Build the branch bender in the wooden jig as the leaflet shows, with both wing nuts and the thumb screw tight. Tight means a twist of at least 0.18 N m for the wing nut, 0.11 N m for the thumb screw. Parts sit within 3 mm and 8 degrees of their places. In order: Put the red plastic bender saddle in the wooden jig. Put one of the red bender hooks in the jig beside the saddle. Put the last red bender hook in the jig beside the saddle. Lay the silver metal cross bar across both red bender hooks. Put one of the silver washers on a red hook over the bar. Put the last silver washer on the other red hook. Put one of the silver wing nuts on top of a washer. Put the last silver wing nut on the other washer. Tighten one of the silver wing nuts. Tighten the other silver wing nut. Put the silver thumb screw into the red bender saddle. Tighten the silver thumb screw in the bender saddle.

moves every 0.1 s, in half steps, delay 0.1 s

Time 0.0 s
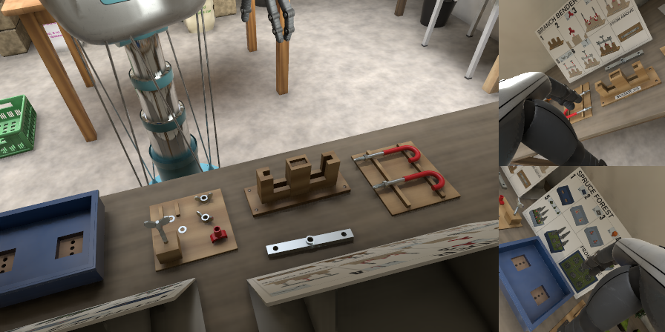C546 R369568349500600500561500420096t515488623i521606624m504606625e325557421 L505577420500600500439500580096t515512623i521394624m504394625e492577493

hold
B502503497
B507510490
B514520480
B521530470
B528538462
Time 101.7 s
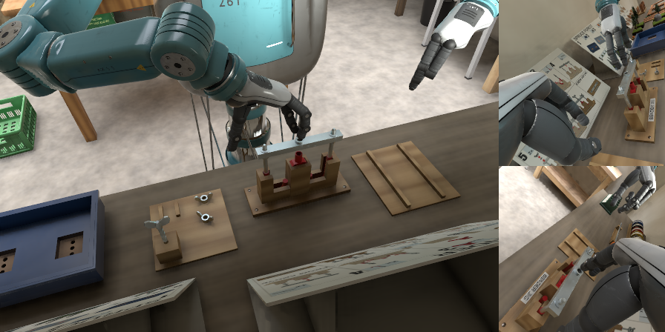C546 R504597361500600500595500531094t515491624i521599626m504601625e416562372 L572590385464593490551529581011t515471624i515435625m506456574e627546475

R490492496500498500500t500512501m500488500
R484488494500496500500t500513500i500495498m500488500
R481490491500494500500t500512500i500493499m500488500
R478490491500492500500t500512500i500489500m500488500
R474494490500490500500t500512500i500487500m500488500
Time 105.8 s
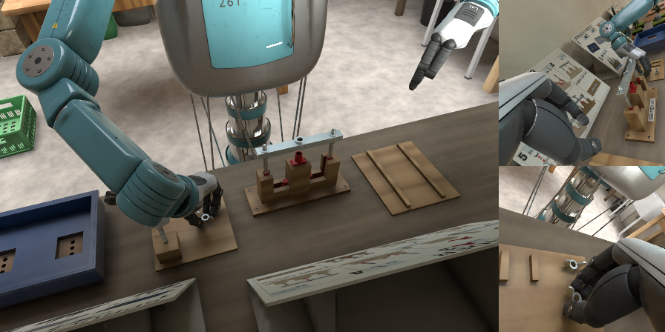C546 R473636349500600500542500591014t516533625i521562626m504560625e420573376 L572590385464593490551529581011t515471624i515435625m506456574e627546475

Rt500505500i500491499m500495500
Rt499501499i500495499m500499499
Rt500505498i500496498m500499499
Rt500509496i499494497m500498498
Rt501513496i499493497m500497498
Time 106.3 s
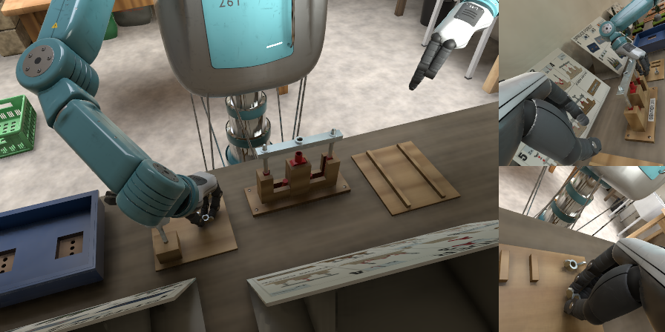C546 R473636349500600500542500591008t515534624i521557626m504558625e420573376 L572590385464593490551529581011t515471624i515435625m506456574e627546475

Rt501511497
Rm500496499
hold
hold
R500498500
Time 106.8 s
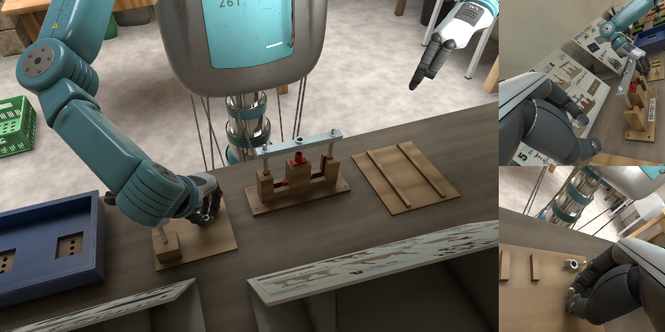C546 R472636349500600500542500591006t515536624i521556625m504558625e420573376 L572590385464593490551529581011t515471624i515435625m506456574e627546475

R501492498
R503476500500502500500t501508497i500495498
R506460502500508500500t501507498i500496499m501497499
R516438506500518500500m501497498e474476496
R526418510500528500500e470470495
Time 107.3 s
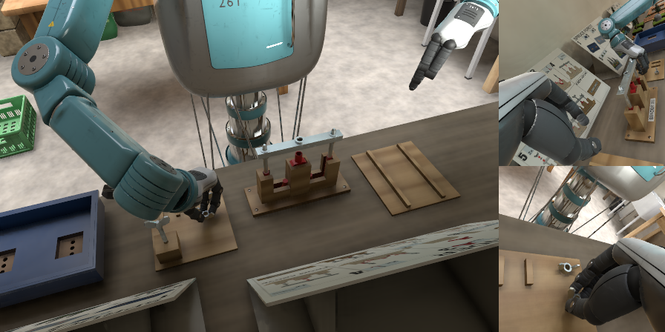C546 R473630349500600500546500589007t515536624i521557626m504558626e417570375 L572590385464593490551529581011t515471624i515435625m506456574e627546475

R539406513501538498500e470470498
R551402518501546498500t501508498i499494498
R564404524500554500500t501509497m500496499
R577412528501560498500t501510497i499493498
R587426531501562498500
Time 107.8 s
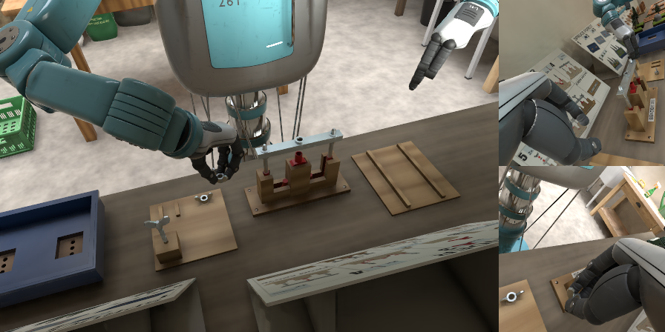C546 R489603355500600499581501559006t515536624i521557626m504558625e412563374 L572590385464593490551529581011t515471624i515435625m506456574e627546475

R594440535501562498500m500496498
R599458536501564498500
R602472536501566498500e543486484
R599486536501566498500
R594498535500564497500
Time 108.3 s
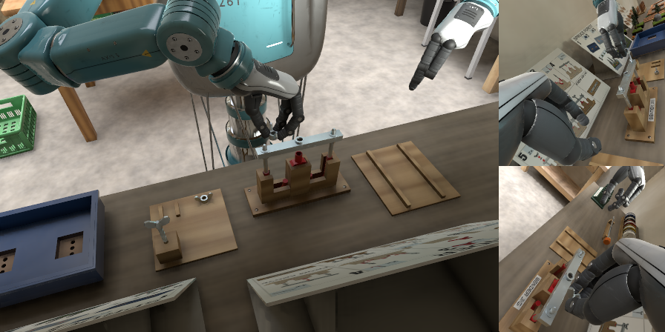C546 R514593364499600500600501505006t515536624i521556626m504558625e422560370 L572590385464593490551528581011t515471624i515435625m506456574e627546475

R586510530500562497500
R577516525500560500500
R561518522500554500500
R545516515498546499500
R529514509498532499500
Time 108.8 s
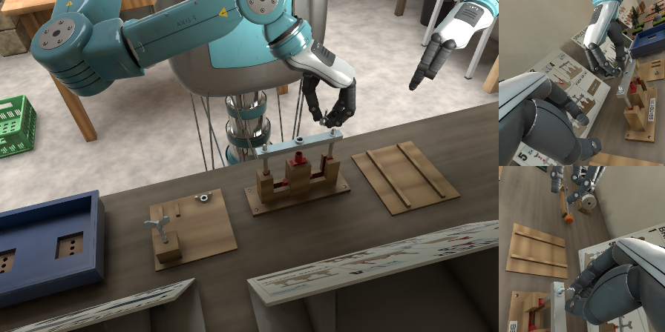C546 R532595370500600500591500459006t516536624i521556626m504558625e440563370 L572590385464593490551528581011t515471624i515435625m506456574e627546475

R517508505500520500500
R506504502500510500500t501508498i500495498
R502502501t501507498i500496498m500497499
hold
hold
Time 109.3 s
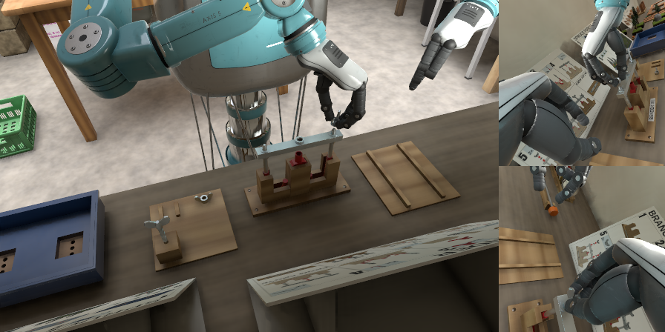C546 R535597371500600500585500448007t516536624i521556625m504558625e443564370 L572590385464593490551529581011t515471624i515435625m506456574e627546475

hold
R500504500497502500500
R498506499
R498508499497502500500
R498508496497502500500
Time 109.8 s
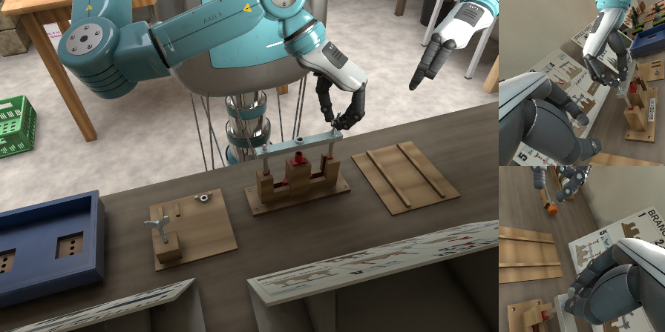C546 R535598371500600499585499447007t516536624i521557625m504558625e443564371 L572590385464593490551528581011t515471624i515435625m506456574e627546475

R498510499498502499500
R500510500
R500510500
R501508498
R500508500
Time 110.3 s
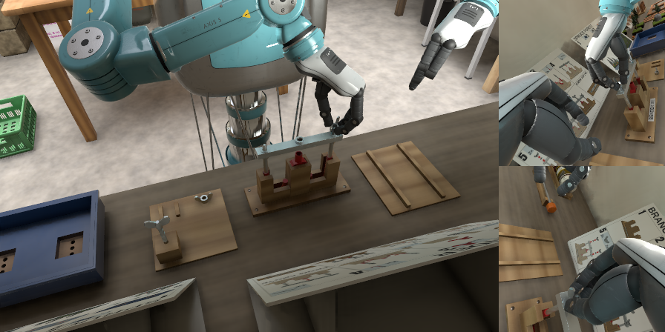C546 R535600371501600498584498446007t516536624i521557625m504558625e443566371 L572590385464593490551528581011t515471624i515435625m506456574e627546475

R500506500
hold
hold
R500504500500524500500t500509497i500495498
R501504498500550500500t500510497i500494498m501496498
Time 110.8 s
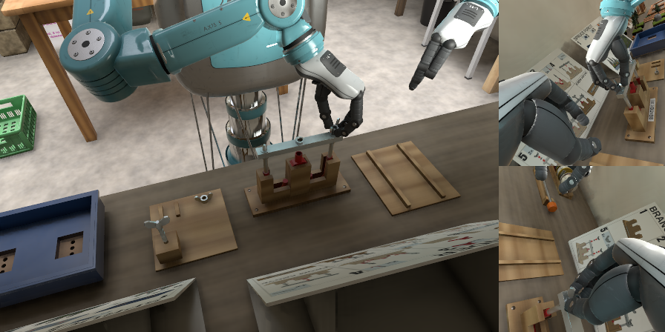C546 R535601371501600498581498441006t516536624i521556625m504558625e444567372 L572590385464593490551528581011t515471624i515435625m506456574e627546475

R501504498500578500500e560510513
R503504497499598502500
R503504497500610503500t502510497e596488523
R503504497502612501500e598456519
R501504496499612502500e593422515
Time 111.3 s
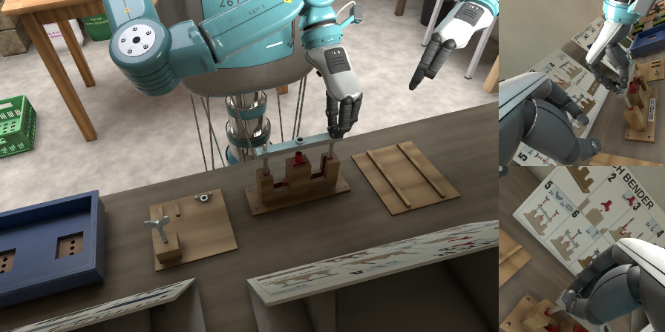C546 R535601370499600499509499400006t514536624i522555625m504558625e464564376 L572589385464593490551529581011t515471624i515435625m506456574e627546475

R500502494497604500500e585404516
R498502496497568500500e555432513
hold
R498502499500506500500
Rt504511497i499496499m500495498
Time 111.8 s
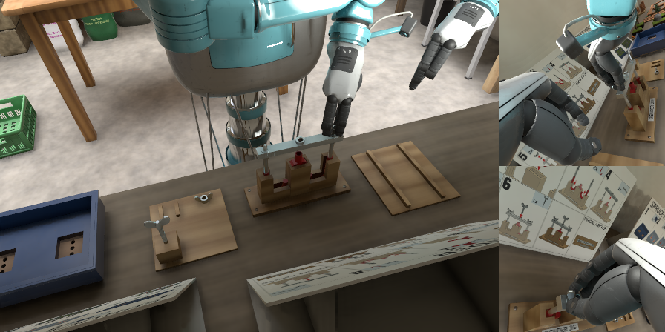C546 R535601370498600499460498409006t514536624i522555625m504558625e476551379 L572590385464593490551528581011t515471624i515435625m506456574e627546475

hold
R500500500
hold
hold
hold
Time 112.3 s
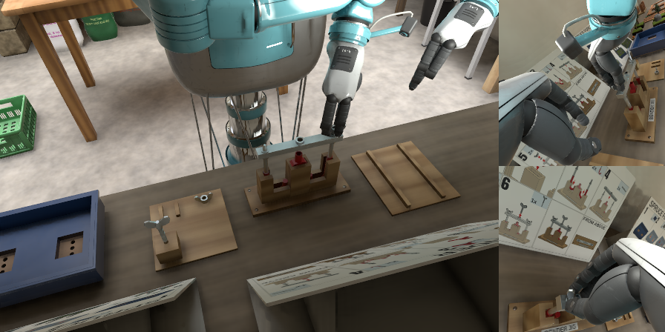C546 R535601370498600499459498409006t515536624i521556626m504558625e476551379 L572590385464593490551529581011t515471624i515435625m506456574e627546475

R500500500
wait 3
Rt503510497
Rt502505499i500497499m500498499
Rt500499500i500501500m500501500
hold
Rt500499500i500502500m500502500
Rt500498500i500502500m500502500
Rt500497500i500504500m500504500
Rt500494500i500507500m500505500
Rt500496500
hold
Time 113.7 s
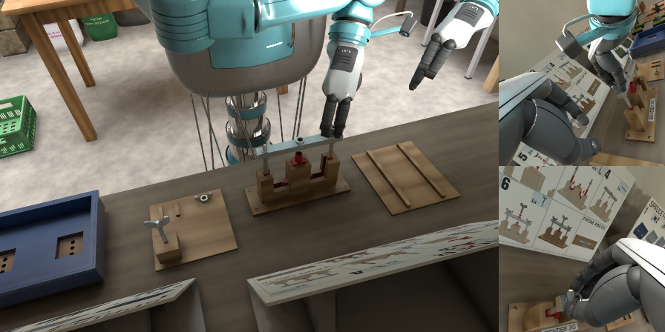C546 R535601370498600499459498409018t515530625i521563626m504564625e476551379 L572590385464593490551528581011t515471624i515435625m506456574e627546475

Rt500501500i499500500m500499500
R500496500t500498500i500502500m500502500
R500490497
R500480497m500502500e498478496
R500472500e501464496
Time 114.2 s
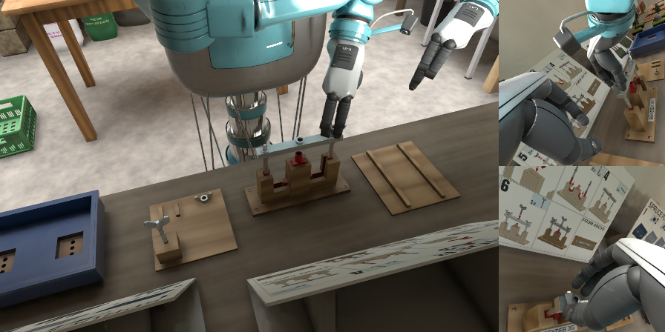C546 R535599369498600499459498409024t515527625i521566626m504566625e476549378 L572590385464593490551528581011t515471624i515435625m506456574e627546475

R500474500e504470498
hold
hold
R500500500
hold
R483488498500494500500t501499500i500501500m500501500e482482487
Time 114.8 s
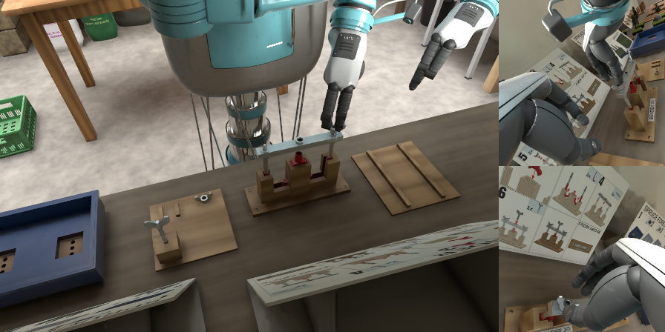C546 R535596370498600499459498409024t514527625i521567626m504566625e476545378 L572590385464593490551528581011t515471624i515435625m506456574e627546475

R459474496500484500500e451454471
R427470489503476500500e419436458
R398480485503472500500e388440455
R381500484503472500500e370466460
R378520484503474500500e363492471
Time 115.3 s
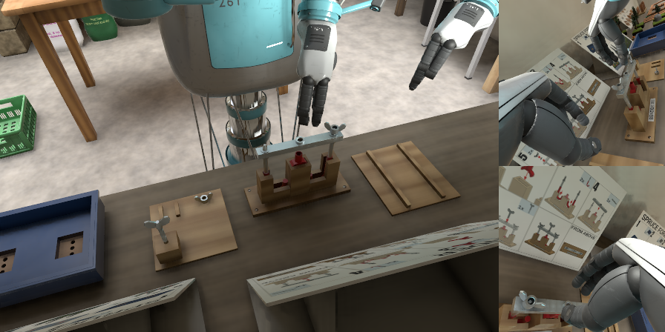C546 R518591367499600499477498403026t515526625i521568626m504567625e453533368 L572590385464593490551529581011t515471624i515435625m506456574e627546475

R383540485503476500500e366510483
R388554485502478501500e371520496
R397566487500478500500e377528507
R404578488500478500500e382534516
R416586490503480500500e399538524
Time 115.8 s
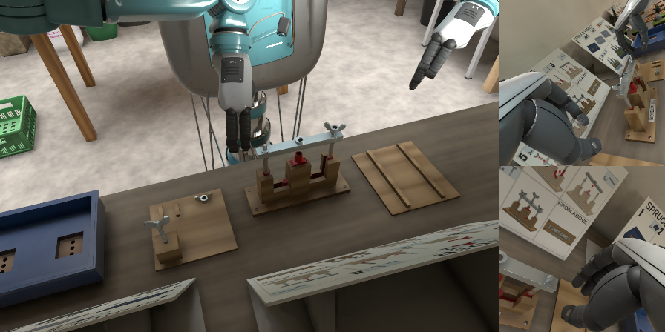C546 R489604363500600499498499400026t515526625i521568626m504567625e419539368 L572590385464593490551529581011t515471624i515435625m506456574e627546475

R429588490503482500500e415538527
R446584492500484500500e439538524
R460574494500488500500e459534520
R473558498500490500500e474526514
R483540498
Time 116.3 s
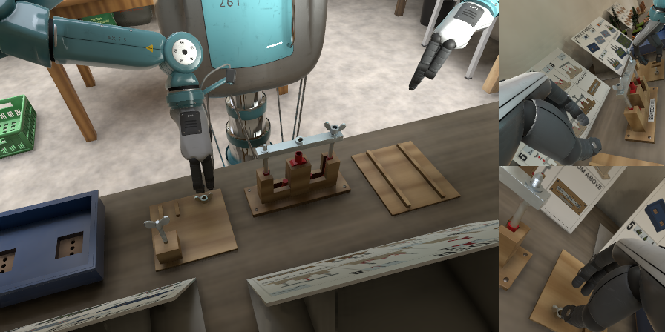C546 R473626361499600500514500401026t515526625i521568626m504567625e404548373 L572590385464593490551529581011t515471624i515435625m506456574e627546475

R490520499498496499500
R496508499
R500500500500500500500
R500500500
hold
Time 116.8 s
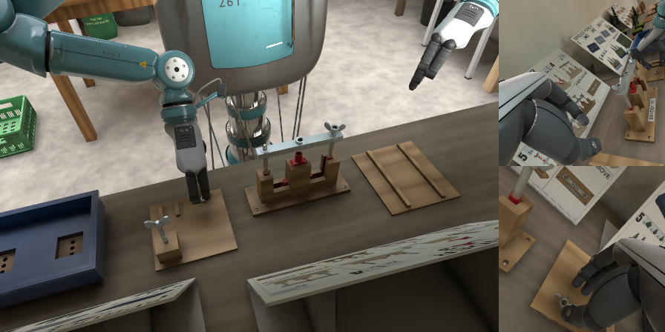C546 R471629361500600500516500401026t515526625i521568626m504567625e403549374 L572590385464593490551529581011t515471624i515435625m506456574e627546475

R501504498
R501510498
R503518500
R502526501
R500526500
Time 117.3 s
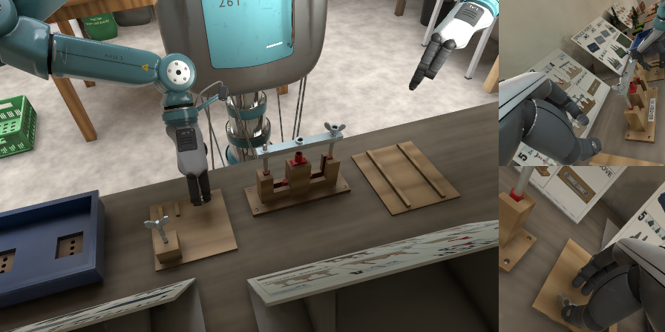C546 R472632361500600500515500401026t515526625i521568626m504567625e403551374 L572590385464593490551528581011t515471624i515435625m506456574e627546475

R500522500
R500516500
R500510500
hold
R500502500
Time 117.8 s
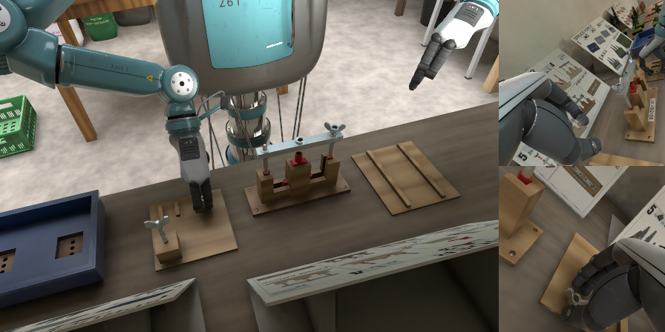C546 R472636361500600500515500401026t515526625i521567626m504567625e404554374 L572590385464593490551529581011t515471624i515435625m506456574e627546475

Rt500504500i500496500m500497500
Rt500506500i500494500m500495500
Rt500501500
Ri500494500m500495500
Ri500494500m500495500
Ri500494500m500495500
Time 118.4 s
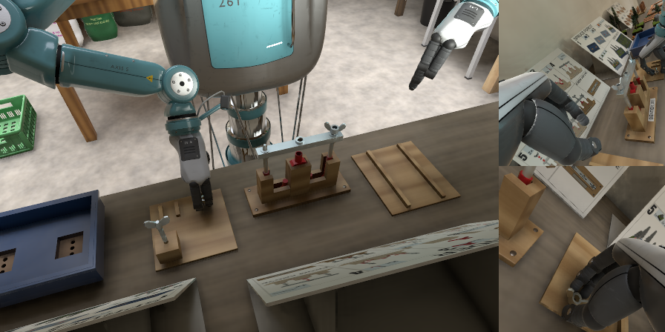C546 R472636361500600500516500401019t515527625i521561626m504561625e404554374 L572590385464593490551529581011t515471624i515435625m506456574e627546475

Ri500493500m500495500
Ri500493500m500495500
Ri500493499m500495500
Rm500495500
Rt500506499i499495498m500499499
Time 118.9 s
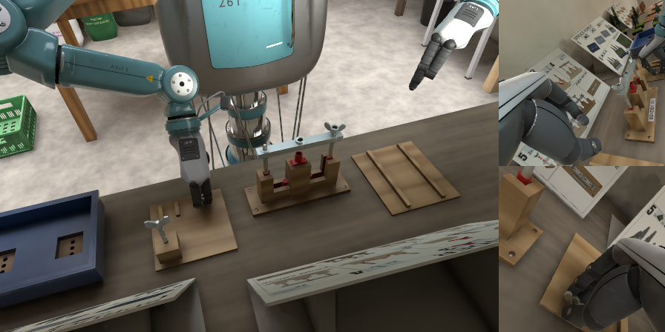C546 R472636361500600500515500401009t515528624i521551626m504553626e404554374 L572590385464593490551529581011t515471624i515435625m506456574e627546475

Rt501509498i499494498m500499499
Rt501513497i499492497m500498498
hold
Rt501510498i499493498
hold
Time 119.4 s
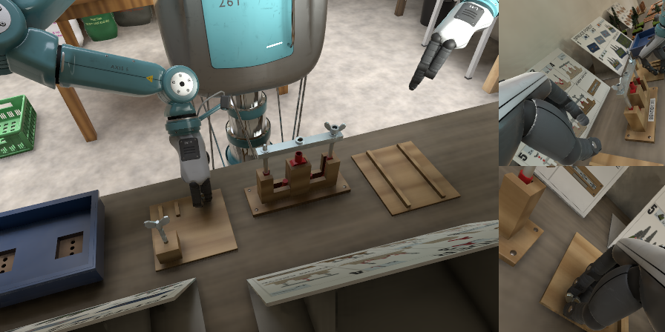C546 R472636361500600500516500401006t515530624i521550625m504553625e404554374 L572590385464593490551529581011t515471624i515435625m506456574e627546475

Ri499493497
Rt501510497
hold
hold
R500496500t501508498i500494498
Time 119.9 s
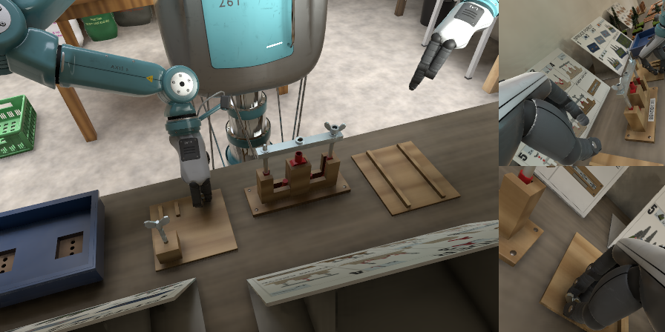C546 R472636361500600500516500401006t515530624i521550625m504553625e404554374 L572590385464593490551529581011t515471624i515435625m506456574e627546475

R500488500t501509498e500488497
R503474500500496500500t501508498e494478498
R506460500500486500500t500506498i499495498m501498499e489468501
R514440499500470500500e479452503
R526426501500454500500e473440506
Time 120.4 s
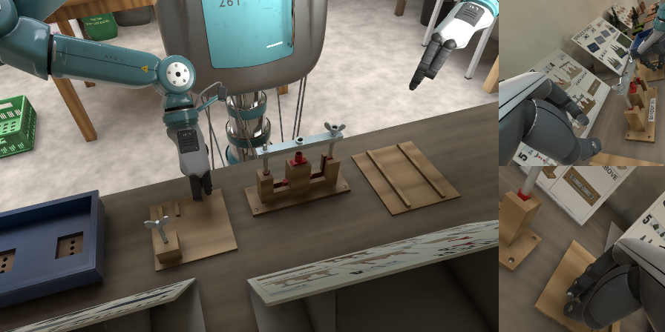C546 R473628361500600500526500403006t515530624i522549625m504554625e402547374 L572590385464593490551529581011t515471624i515435625m506456574e627546475

R536416502500442500500t501507499i499497499e476430509
R541414502500436500500e484424510
R547420501500434500500e498422506
R551428502500434500500t501508498i499494498e509430502
R554440502502434501500t501509497i499493497m500497498e516446500
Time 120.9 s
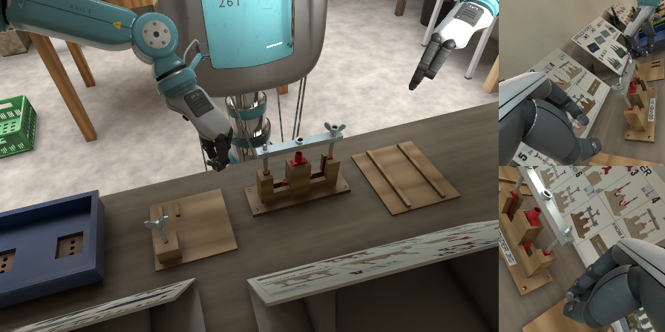C546 R484607362499600500574500433006t515531624i521550625m504554625e400528376 L572590385464593490551528581011t515471624i515435625m506456574e627546475

R554446502501434498500e525448498
R551458502501434498500t501511497i499492497m500495498e532460494
R550468501500434500500m500495499e539476489
R550476501500434500500
R543490503500436500500
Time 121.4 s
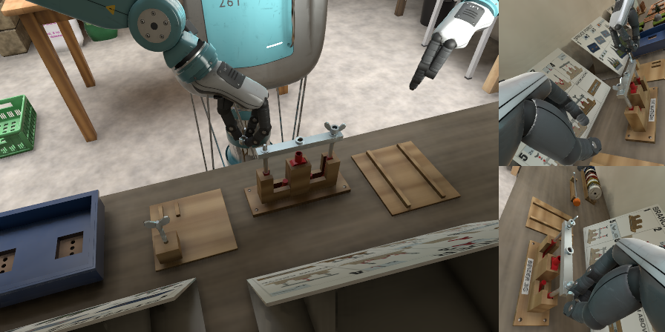C546 R498596362499600500599501487005t515531624i521548625m504553625e409520373 L572590385464593490551528581011t515471624i515435625m506456574e627546475

R534500503501444498500
R524506503501454498500
R514506502500466500500
R509504502498478499500
Rt500510498i500495498m500497498
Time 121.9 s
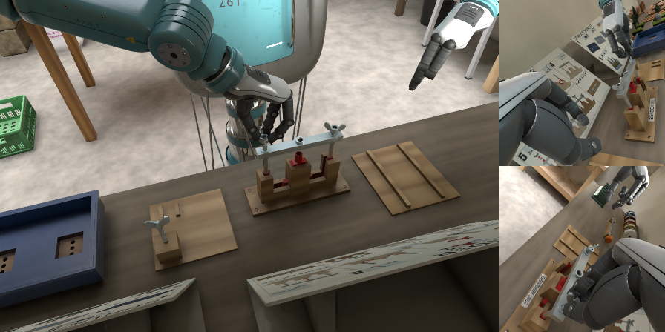C546 R504597363500600500597500524005t515531624i521548625m504553625e414530370 L572590385464593490551528581011t515471624i515435625m506456574e627546475

R500502500500498500500t500508498i500496498
hold
Ri500498499m501497499
Rt501510498
R499504502499504502500
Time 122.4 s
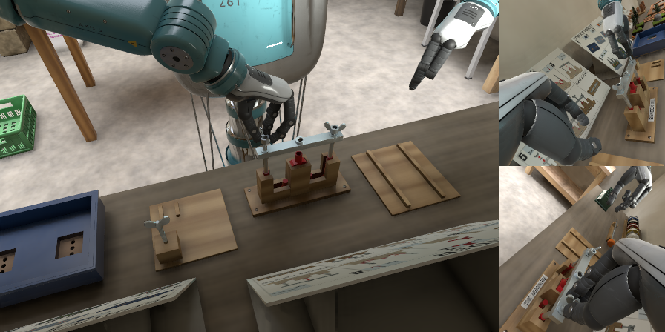C546 R504597363500600500597500525005t514530624i521546624m504553625e415530369 L572590385464593490551529581011t515471624i515435625m506456574e627546475

R499508502499508502500
R502510501499508502500
R502510501500508500500
R500512500
R500510500
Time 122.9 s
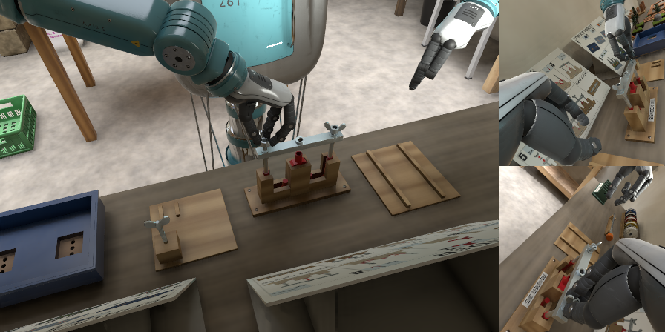C546 R504600363499600499598501519005t514530625i521546624m504553625e415529369 L572590385464593490551529581011t515471624i515435625m506456574e627546475

R500510500
R500508500t502510497i499500500
hold
R500500500
hold
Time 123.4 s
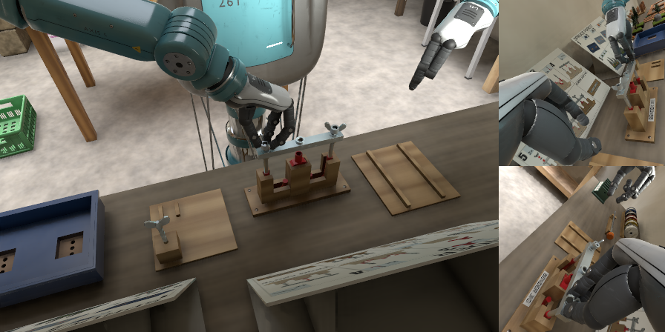C546 R504601363499600499598501519005t514530624i520548625m504553626e415530369 L572590385464593490551529581011t515471624i515435625m506456574e627546475

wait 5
Lt500504502i500494502m500500505
Lt499516503i500481503m499498520
Lt500530501i502470501m497477542
Lt500534498i502471498m496444545
Lt500526496i506478496m499446529
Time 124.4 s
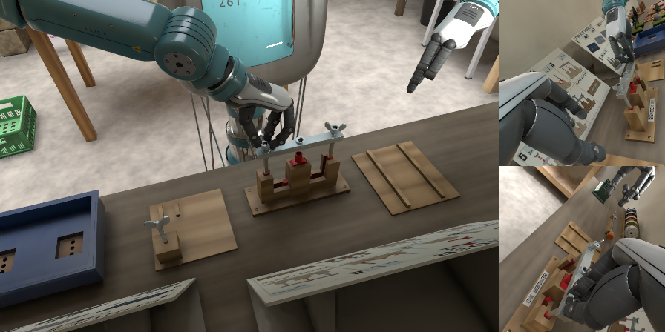C546 R504601363499600499598501519005t514530624i520548625m504553626e415530369 L572590385464593490551528581062t515498626i517406627m504436616e627546475

Lt500514497m501461509
Lm501482500
hold
hold
R501500498500524503500 Lt500498501i500501500m500503500
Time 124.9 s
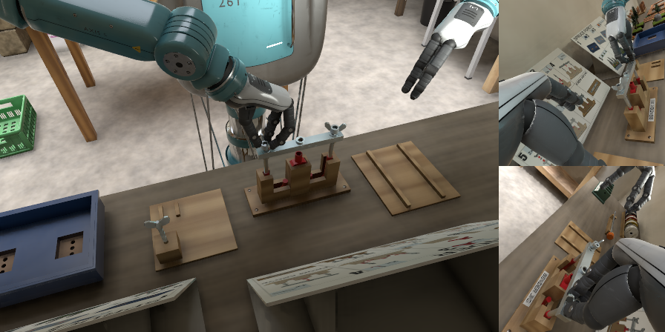C546 R504601363499600499598501519005t514530624i520548625m504553626e415530369 L572590385464593490551529581096t515512623i521398625m504394625e627546475

R503502497500548503500 Lt500493501i500506500m500509500
R503502500500556500500e502466504 L497500500498502499500t500489501i500509500m500512500
R503500500501558498500e494496500 L493500499500504497500t500487501i500507499m500512500
R503502497501562498500t503510497i500498499m500495497 L490502496498506496500i500508499m500512500
R502502494500572500500t503512497i500497499 L483502493498512493500i500510500m500512500
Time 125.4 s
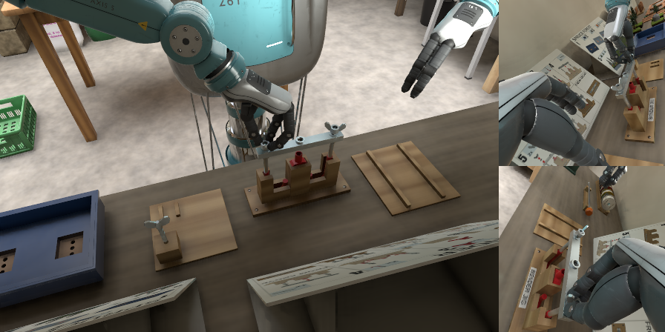C546 R505601363498600500596502471005t514530624i520547625m504553625e415525370 L571590385466593490554528580073t515497626i521409626m504409625e627547474

R504500493500584500500t503513497i500497499m500495497 L474502490496518489500t500497498i500511500m500512500
R502500491498592499500 L464504490496520486500t500493499i500512500m500512500
R501500493498596499500e557516486 L458504487498520487500t500490500i500511500m500511500
R501500493500596500500t502512497 L454506486498522487500t500489500i500505500m500505500
R498502493500596500500 L451506486498522487500t500489500i500505500m500504500
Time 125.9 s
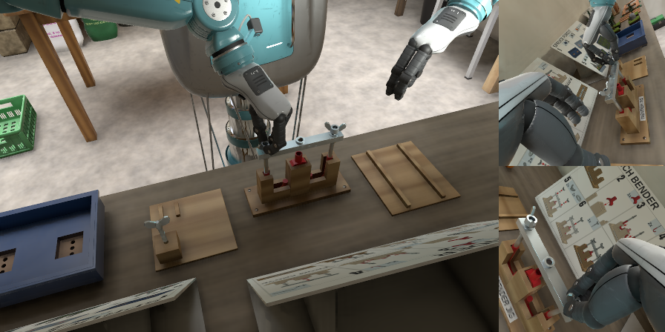C546 R505601361499600501545501411005t515531624i521548625m504554625e426530367 L561591382475596493570523568047t515487625i521426626m504426626e626553462

R498502493500598500500e583514493 L448506486498522487500t500501500i500502500m500501500
R495502493499596502500t502510497 L447506485498522487500t500498499i500506499m500503499
R495502496500570503500t501505499i500498499m500498499 L446506482498522487500t500498500i500501500m500501500
R498500499500532503500t499500500i500501500m500501500 L445508484499522489500t500495500
Rt500499500 L445506484499522489500t500495500
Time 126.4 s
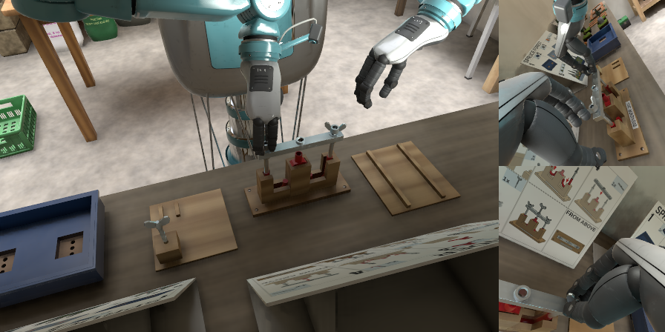C546 R505601360500600501481501402005t515530625i521547625m504554625e441533366 L549593378484599496583516553038t515482624i521430625m504428625e621559445

Rt500499500i500503501m500502500 L447506485499524489500i500502500m500501500
R499500502t501499500i500507502m500503500 L449506485499524489500i500499500m500500499
R496500502500500500500t501497499i500508501m500505500 L454506486501522487500i500499500m500499500
R494498500t501492499i501520500m500511500 L457504489502522489500m500499500e465494443
R494496500t500489500i500527499m500515501 L461504490502522489500
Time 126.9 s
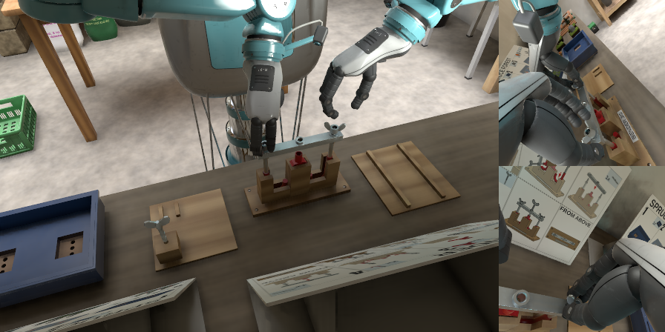C546 R504601360500600501480501402012t515527624i520550626m504558625e441533366 L536594375494600498594506534035t515479624i521428626m504428625e612561429

R496496502498500499500t500493500i500521498m500512500 L470504492501518490500
R496498502t500498500i500509499 L481502494501514493500
R496498502t500502500 L490500496
Rt500503500i500498501 L496500499500504500500
hold
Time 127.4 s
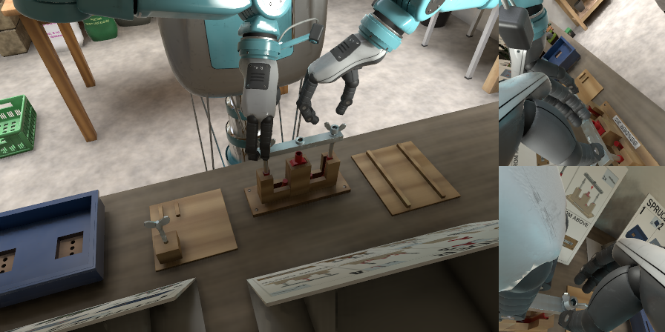C546 R503600360500600500480500402037t515520624i521573625m504572625e440533366 L530595373500600500598500522035t515478624i521428626m504428625e607560422

L500500500500500500500
L500500500
hold
R501500498499500502500 L500508500
R504498498 L499520502
R504498498 L499526502
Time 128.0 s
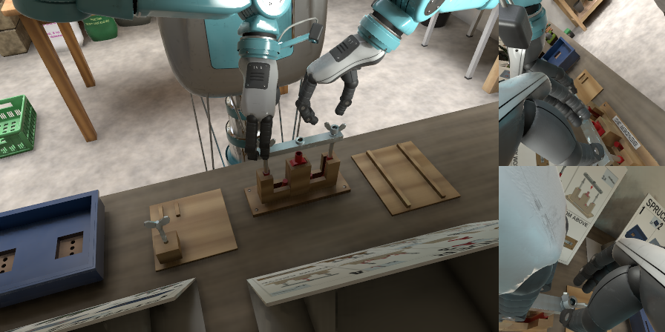C546 R503600360500600500480500402035t515522624i521572626m504572625e440533366 L530596373500600500598500522035t515478624i521428626m504428625e607561422

R504500498 L500522500
R508500494500496500500 L507512492500496500500
R516500488500492500500 L515504483500490500500
R519500482500490500500e504492501 L513500477500488500500
R516500479500488500500 L508500473500488500500
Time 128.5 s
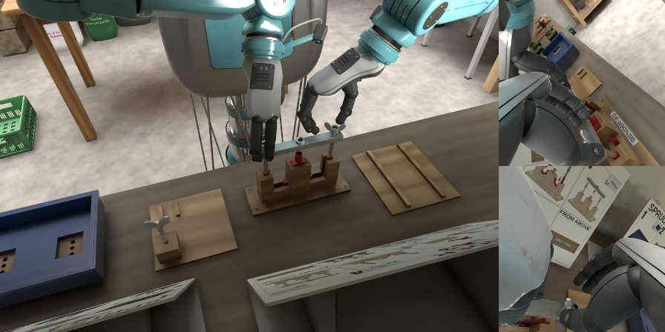C546 R506600358500600500484500401035t515522624i521572626m504572625e442532366 L532600371500600500597500526035t515478624i521428626m504428625e607562423

R507500474500488500500 L499500470500486500500
R498500472500488500500 L494500471500486500500
R493500472498488499500 L486500474500488500500
R486500477498490499500t501503500 L480500477497488500500t497498500
R481500486500490500500t501504500 L474500488497488500500
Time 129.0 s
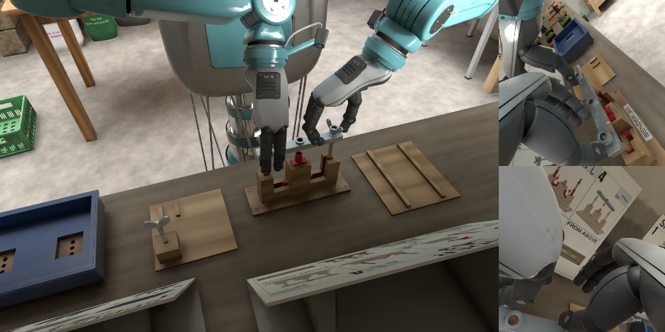C546 R506600352500600500495500400038t515519625i521572626m504572625e437531366 L531600364500600501593500537037t517480624i521428626m504428625e604562420

R475500492500488500500t500505500 L471500496500486500500t497497500
R473502500501488498500 L472500505500486500500t498495500
R474502509500488500500t497504499 L475500513500488500500
R479502518500488500500t496503499 L482502521500488500500t501494499
R485502524502488501500 L489502525500488500500t503495499
